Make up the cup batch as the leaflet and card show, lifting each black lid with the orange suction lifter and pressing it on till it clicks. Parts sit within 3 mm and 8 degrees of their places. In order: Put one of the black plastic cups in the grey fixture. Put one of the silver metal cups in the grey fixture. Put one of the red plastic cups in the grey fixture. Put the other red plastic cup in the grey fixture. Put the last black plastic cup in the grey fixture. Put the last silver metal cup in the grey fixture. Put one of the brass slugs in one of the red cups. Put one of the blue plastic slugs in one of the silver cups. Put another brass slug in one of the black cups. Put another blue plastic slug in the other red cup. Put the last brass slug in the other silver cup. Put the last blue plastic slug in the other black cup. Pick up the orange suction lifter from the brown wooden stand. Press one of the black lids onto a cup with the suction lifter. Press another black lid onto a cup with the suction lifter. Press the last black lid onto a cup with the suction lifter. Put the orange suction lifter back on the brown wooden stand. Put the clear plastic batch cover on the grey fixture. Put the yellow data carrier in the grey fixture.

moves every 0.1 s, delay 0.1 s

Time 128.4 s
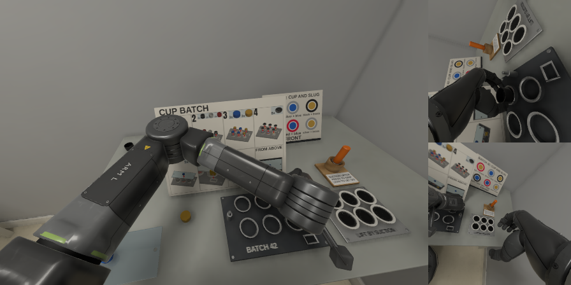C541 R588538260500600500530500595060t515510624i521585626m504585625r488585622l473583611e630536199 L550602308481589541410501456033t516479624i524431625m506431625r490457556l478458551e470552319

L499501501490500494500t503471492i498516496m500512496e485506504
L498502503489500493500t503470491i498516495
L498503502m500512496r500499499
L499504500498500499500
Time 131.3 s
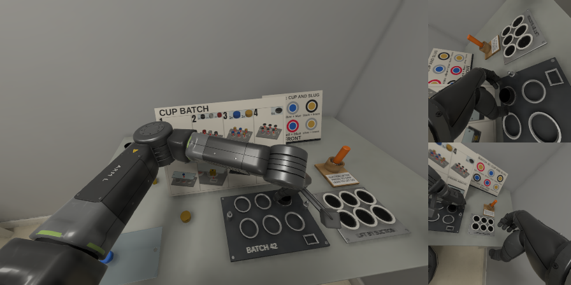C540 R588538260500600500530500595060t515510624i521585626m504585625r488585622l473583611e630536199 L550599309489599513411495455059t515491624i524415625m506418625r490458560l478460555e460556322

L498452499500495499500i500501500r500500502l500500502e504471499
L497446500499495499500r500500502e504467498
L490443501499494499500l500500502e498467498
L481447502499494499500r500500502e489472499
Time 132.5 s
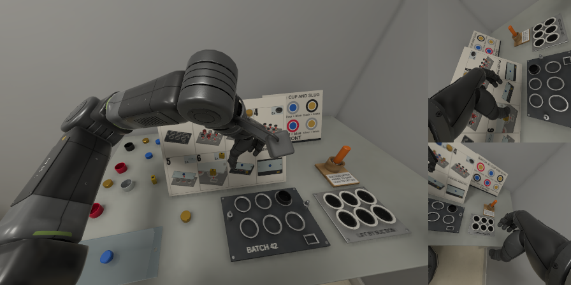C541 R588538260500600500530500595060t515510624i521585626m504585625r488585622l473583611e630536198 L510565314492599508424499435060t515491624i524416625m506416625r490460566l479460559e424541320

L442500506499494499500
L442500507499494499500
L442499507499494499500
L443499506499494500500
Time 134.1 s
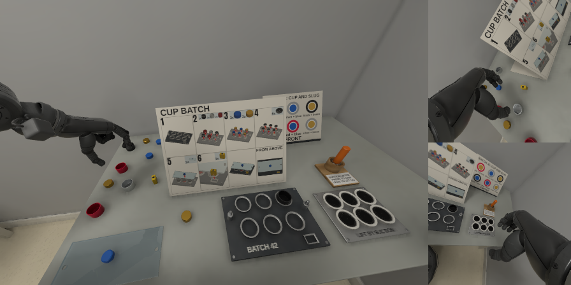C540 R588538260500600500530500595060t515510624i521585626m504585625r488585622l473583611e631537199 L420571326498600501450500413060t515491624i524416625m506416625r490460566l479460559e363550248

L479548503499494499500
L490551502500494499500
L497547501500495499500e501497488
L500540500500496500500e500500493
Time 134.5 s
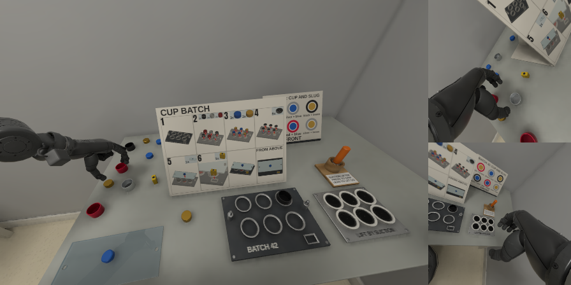C540 R588538260500600500530500595060t515510624i521585626m504585625r488585622l473583611e631537199 L414590326500600500457500410060t515491624i524416625m506416625r490460566l479460559e363548239

L501529500500497500500
L501520500500498500500
L500511501
L501505501
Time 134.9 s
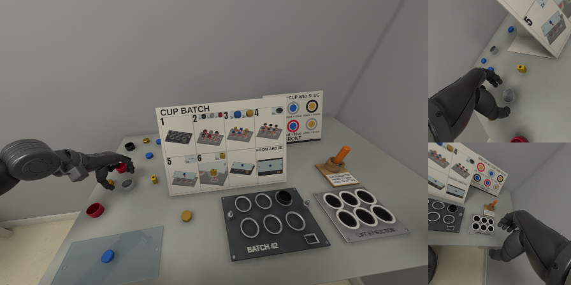C540 R588538260500600500530500595060t515510624i521585626m504585625r488585622l473583611e631537199 L414600326500600500460500408060t515491624i524416625m506416625r490460566l479460559e363548238

L501501501
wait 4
L501500501
hold
L501500502
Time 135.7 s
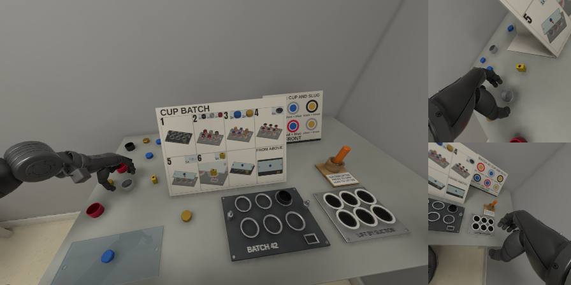C540 R588538260500600500530500595060t515510624i521585626m504585625r488585622l473583611e631537199 L414600326500600500460500408060t515491624i524416625m506416625r490460566l479460559e363548239

hold
hold
hold
L501505501t500496500i500503500m501502500
L502512502t500494500i500505500m501505500
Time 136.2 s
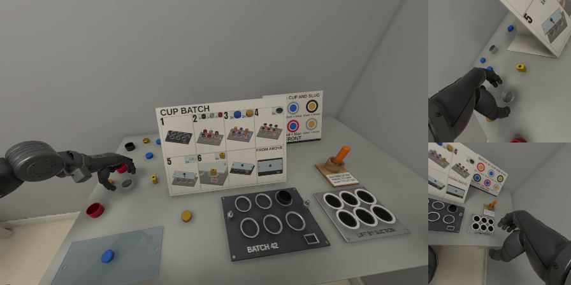C540 R588538260500600500530500595060t515510624i521585626m504585625r488585622l473583611e631537199 L414600327500600500460500408060t515491624i524416625m506416625r490460566l479460559e363548239

L502515502500500499500i500505500
L501515502t500495500i500505500m500505500
L500511501t500496500i500505500m500505500
L500507500i500505500m500505500
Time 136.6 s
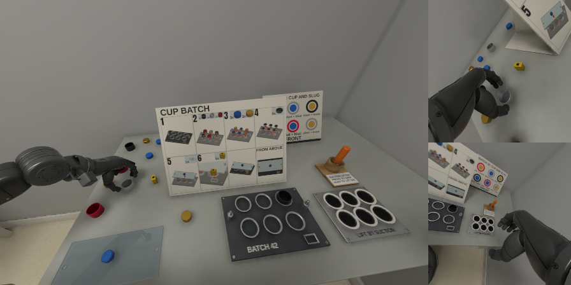C540 R588538260500600500530500595060t515510624i521585626m504585625r488585622l473583611e631537199 L415606327501600500460500408047t515484624i524422625m507422625r490460566l479460559e363548240

Lt500496500i500505500m500504500
Li500505500m500504500
Lt500497500i500505500m500504500
Lt500497500i500505500m500504500
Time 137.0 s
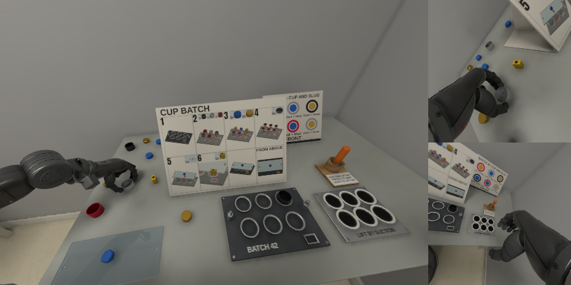C540 R588538260500600500530500595060t515510624i521585626m504585625r488585622l473583611e631537199 L415608327501600500460500408037t515480624i524428625m507428625r490460566l479460559e363548240

L501500501t500501500i500499500m500504500
Lm500505500
Lt500498500i500502500m499500500
Lt501491499i499505499m500501499r500500499l500500499
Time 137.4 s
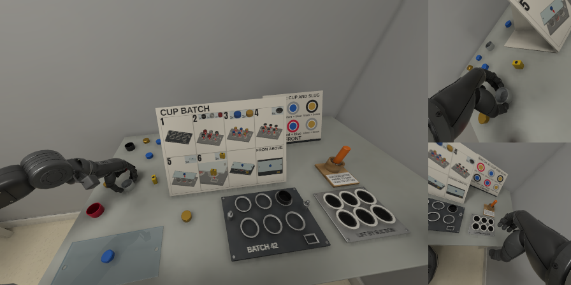C540 R588538260500600500530500595060t515510624i521585626m504585625r488585622l473583611e631537199 L415608327501600500460500408037t515482624i524428625m507432625r490460566l479460559e363548240

Lr500500497l500500497
Lt500494499
Lt500494499m500502499r500500497
Lt500493499i500505499m500503499r500500497l501499498
Lt501492499l501499498
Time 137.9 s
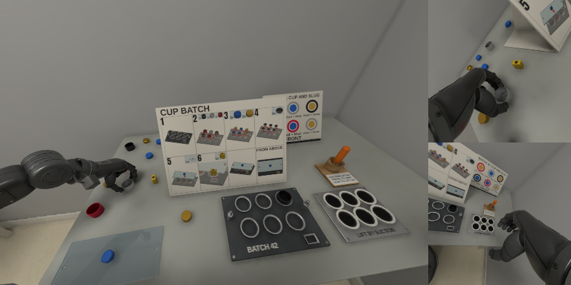C540 R588538260500600500530500595060t515510624i521585626m504585625r488585622l473583611e631537199 L415608327501600500460500408034t515480624i524430625m507431625r490460562l479460556e363548240

L500495500t501491499r500500497l500499498
L500488500l500500498
L500478500i499505499m500504499r500499497l500500498
L501468501500501500500i499506499l500499498e500505499
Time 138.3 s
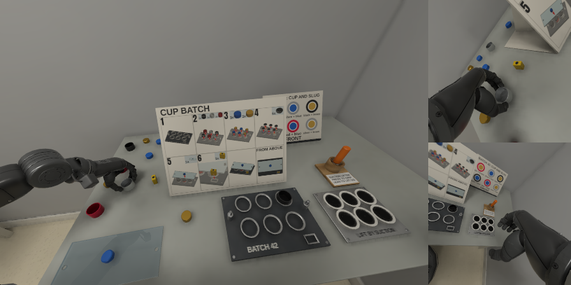C540 R588538260500600500530500595060t515510624i521585626m504585625r488585622l473583611e631537199 L415605327501600500460500408034t515479624i524430625m507431625r490460559l479459553e363548239

L501457501500502500500l500499498
L501448501500503500500t501490498r499499499
L503445500500504500500r499499499
L508444499499504500500t501488498i499506499
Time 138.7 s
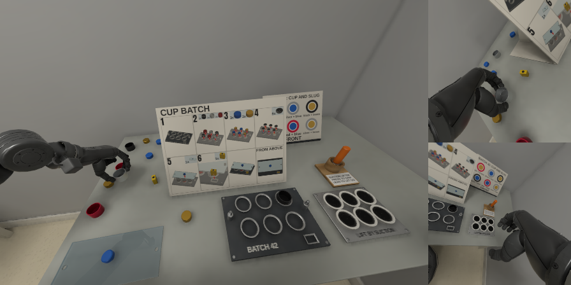C540 R588538260500600500530500595060t515510624i521585626m504585625r488585622l473583611e631537199 L415587327501600501457501410034t515479624i524430625m507431625r490459557l478458551e363549241

L518449498499503500500m499504499r500499499
L531456496500503500500t501489498i499507499
L542469494500503500500r500499499
L551481492500503500500
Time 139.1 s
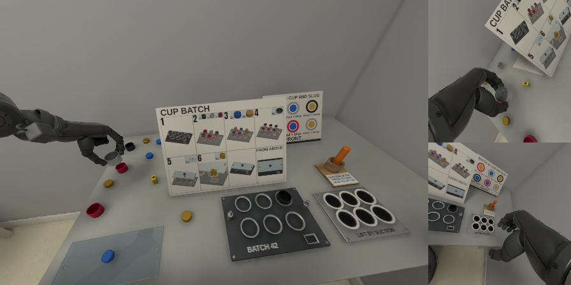C540 R588538260500600500530500595060t515510624i521585626m504585625r488585622l473583611e631537199 L424568326501600501453501412033t515479624i524430626m506431625r490458556l478458551e364550253

L556491492499503500500
L557497492499504500500
L557499492500504500500
L557500491500503500500e526499559
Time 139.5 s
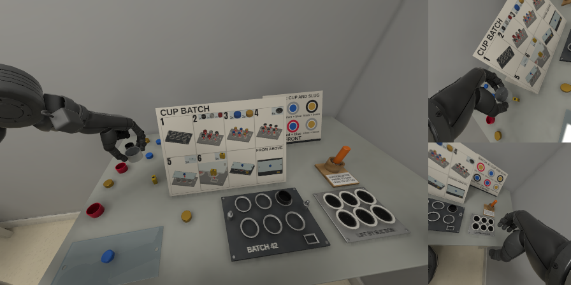C540 R588538260500600500530500595060t515510624i521585626m504585625r488585622l473583611e631537199 L445564322500600500449500414033t515479624i524430626m506431625r490457556l478458551e370550275

L556499491500503500500e533495558
L556499491500503500500e539493557
L557499490500504500500e545494556
L557500490500503500500e551491552
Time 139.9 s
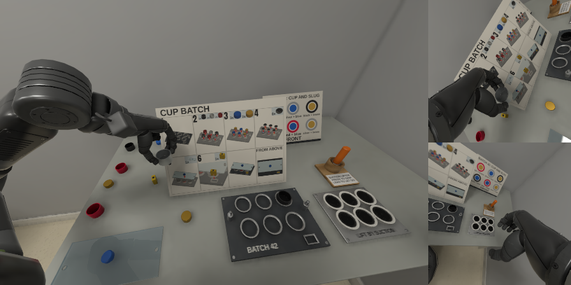C540 R588538260500600500530500595060t515510624i521585626m504585625r488585622l473583611e631537199 L468564318500600500445500416033t515479624i524430626m506431625r490457556l478458551e385548298

L556499491500503499500e554488544
L556499491500503499500
L556499490500504499500
L556499490500504500500
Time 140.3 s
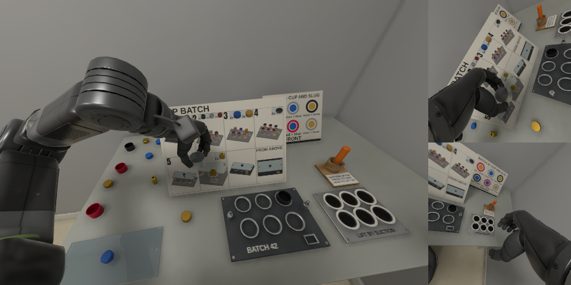C540 R588538260500600500530500595060t515510624i521585626m504585625r488585622l473583611e631537199 L491564314500600500441500419033t515479624i524430626m506431625r490457556l478458551e408544314

L555499491500503500500
L555500491500503499500
L554504490500503499500
L552510490501503499500
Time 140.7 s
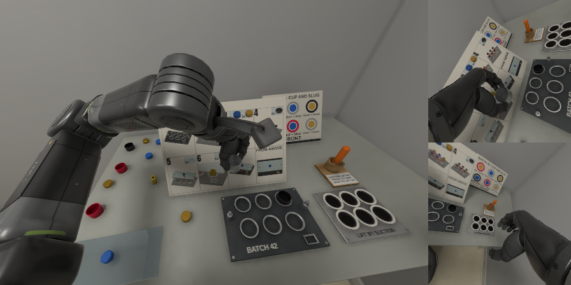C540 R588538260500600500530500595060t515510624i521585626m504585625r488585622l473583611e630537199 L514565310500600499438500422033t515479624i524430626m506431625r490457556l478458551e432541322

L546521492501503500500e544504505
L536535494500503500500e533514503
L523546496500503499500e518524503
L510551498500503499500
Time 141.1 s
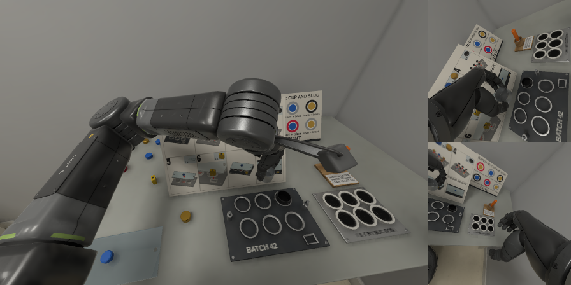C540 R588538260500600500530500595060t515510624i521585626m504585625r488585622l473583611e630536199 L531575307499600500435499424033t515479624i524430626m506431625r490457556l478458551e446545323

L502550499500503499500t500489498m501504499
L499543499500503499500
L499535499
L499525499
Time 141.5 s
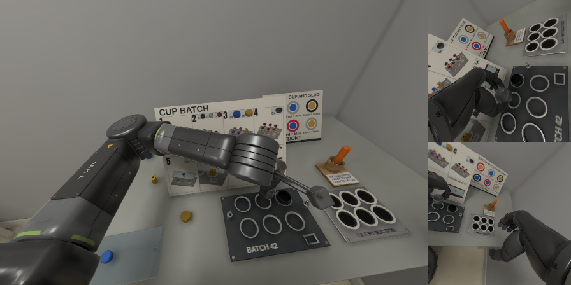C541 R588538260500600500530500595060t515510624i521585626m504585625r488585622l473583611e630536199 L533594306500600500431500427033t514479624i524430626m507431625r490457556l478458551e445557323

L499515499
L498507500
L498502500
hold
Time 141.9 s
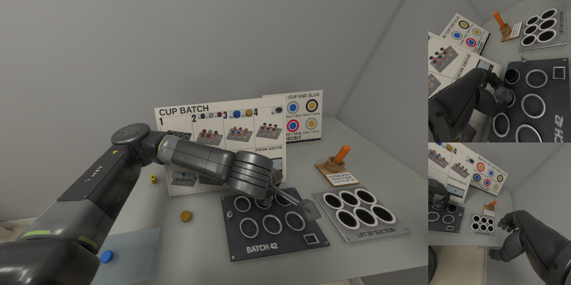C541 R588538260500600500530500595060t515510624i521585626m504585625r488585622l473583611e630536199 L533600307500600500431500427033t514479624i524430626m507431625r490457556l478458551e445560323

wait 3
L498499499
L498498499
L498498499
hold
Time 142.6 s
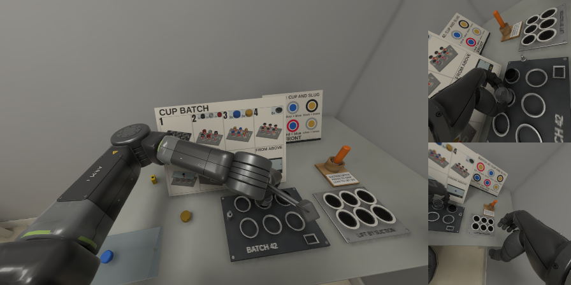C541 R588538260500600500530500595060t515510624i521585626m504585625r488585622l473583611e630536199 L533600306500600500431500427033t514479624i524430626m507431625r490457556l478458551e444560323

hold
L499503500t502486498i498509498m500505499
L500507500t503477494i498514496m500510497r500500501
L500509500t504473492i498516495m499512496
L499509500t504471491i498518495m499514495e499502499
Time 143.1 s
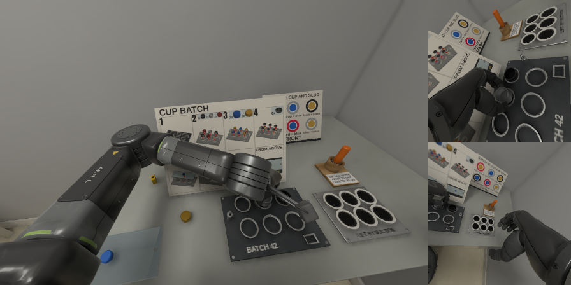C541 R588538260500600500530500595060t515510624i521585626m504585625r488585622l473583611e630536199 L533602306500600500431500427032t514478624i524430625m507432625r490457556l478458551e444561323

L499509499500501500500r500499499
L500509499t505470491i497516496m500511496
L500506499m500512496
hold
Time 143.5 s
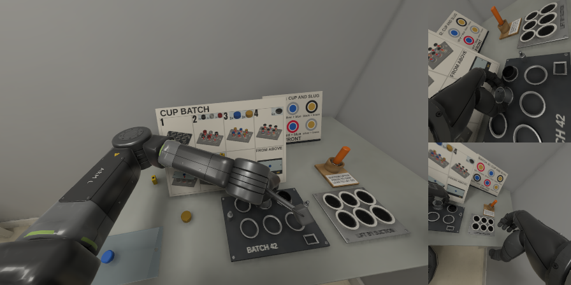C540 R588538261500600500530500595060t515510624i521585626m504585625r488585622l473583611e631537199 L534605307500600500431501428031t513479624i524433625m506433625r490457556l478458551e444562323

hold
L500500499503500504500
L500498498507500508500
L501498497510500511500
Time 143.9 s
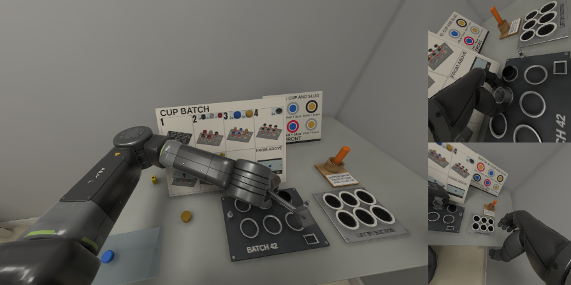C540 R588538261500600500530500595060t515510624i521585626m504585625r488585622l473583611e630537198 L533605307496600505431501428032t514479624i524432625m506433625r490457556l478458551e447560323

L502499497510500511500
L501500498
L499501499502500503500
hold
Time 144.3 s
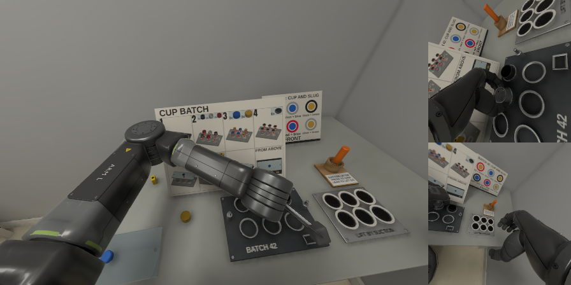C540 R588538261500600500530500595060t515510624i521585626m504585625r488585622l473583611e630537199 L533605307486598514431500428032t515479624i524431626m506433625r490457556l478458551e454557323

hold
L499502500500500500500
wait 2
L499501500t503477494i498513497m501509497
Lt501492499i499504499m500503499
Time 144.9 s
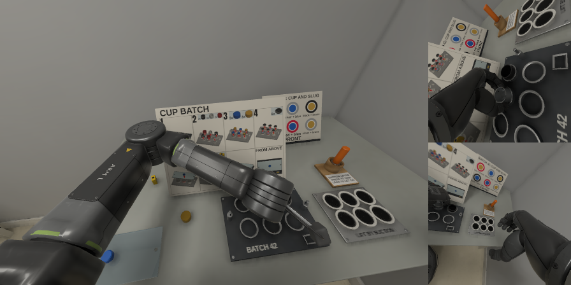C540 R588538261500600500530500595060t515510624i521585626m504585625r488585622l473583611e630537199 L534605307486598514431501428032t515479624i524432626m506433625r490457556l478458551e455557323

L499500500t500501500i500499500m500499500
Lt500501500i500498500
Lt500501500i500497500m500498500
L498499499t500501500i500497500m500498500
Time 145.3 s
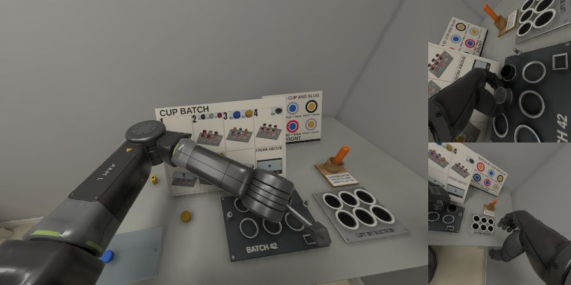C540 R588538261500600500530500595060t515510624i521585626m504585625r488585622l473583611e630537199 L534605307486598514431500428036t515482625i524430626m506431625r490457556l478458551e454557323

L498492499t500504500i500494500m500493500r500501501l500501501
L499483499t500508500i500488500m500489500r500500503l501502503
L499471500t500509500i500488500m500487500r500501504l500502505
L499461499500500499500t500506500r500503505l500501503e501476500
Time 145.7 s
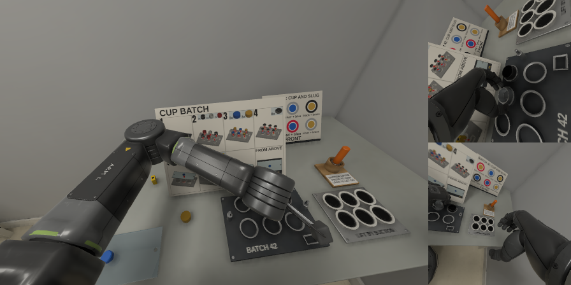C540 R588538261500600500530500595060t515510624i521585626m504585625r488585622l473583611e630537199 L533601307486598514431500428051t514487625i524420626m506422625r490457558l479460553e455554323

L499451500499499499500i500497500m501496500r500502505l500500502
L497445500499499499500t501500500r500501504l501500502
L490444501499499499500r500499503e492467497
L481447503499498499500r500500502l500500502e479460496
